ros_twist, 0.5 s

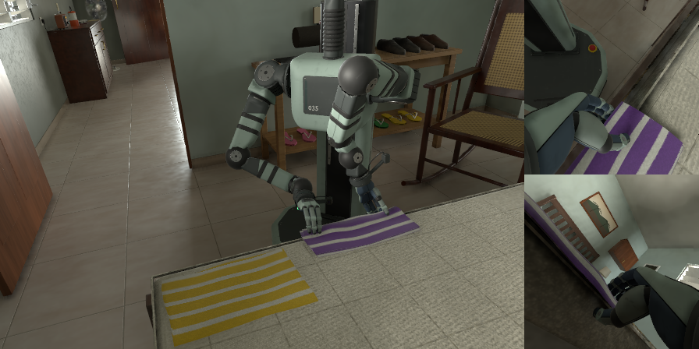R 417 81 -2, 67 41 -61, 53 31 79, 33, tips 13 16 104, 17 62 105, 3 62 105, -10 62 102. L 256 236 -1, 41 71 -57, 63 24 74, 31, tips 13 -16 104, 17 -60 105, 3 -61 105, -11 -60 102. Camera 1214 375 636, -77 -44 -47, -47 88 -7

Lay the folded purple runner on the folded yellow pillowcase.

right_twist: {linear: {x: 0.009, y: 0.002, z: 0.014}, angular: {x: 0.00, y: 0.00, z: 0.00}}
right_gripper: {position: 0.018}
right_thumb: {thumb_x: 0.000, thumb_y: 0.011, thumb_z: 0.000}
right_index: {index_x: 0.000, index_y: -0.014, index_z: 0.000}
right_middle: {middle_x: 0.000, middle_y: -0.014, middle_z: 0.000}
right_ring: {ring_x: 0.000, ring_y: -0.015, ring_z: 0.000}
left_twist: {linear: {x: 0.009, y: 0.002, z: 0.014}, angular: {x: 0.00, y: 0.00, z: 0.00}}
left_gripper: {position: 0.016}
left_thumb: {thumb_x: 0.001, thumb_y: -0.011, thumb_z: 0.000}
left_index: {index_x: 0.000, index_y: 0.013, index_z: 0.000}
left_middle: {middle_x: 0.000, middle_y: 0.014, middle_z: 0.000}
left_ring: {ring_x: 0.000, ring_y: 0.012, ring_z: 0.000}
